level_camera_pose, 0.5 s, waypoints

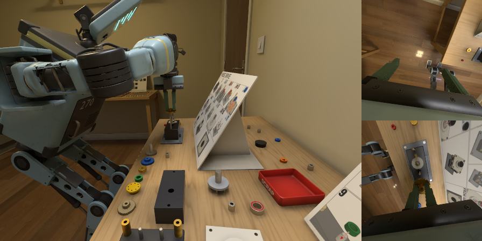R -48 154 666, 0 100 0, 100 0 -4, 16. L -63 50 1125, 0 100 0, -5 0 -100, 110. Base. Camera 297, -1 30 95, 100 5 0
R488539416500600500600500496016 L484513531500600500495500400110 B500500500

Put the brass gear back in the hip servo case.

R488545422500600500600500495011 L484512531500600500495500400110
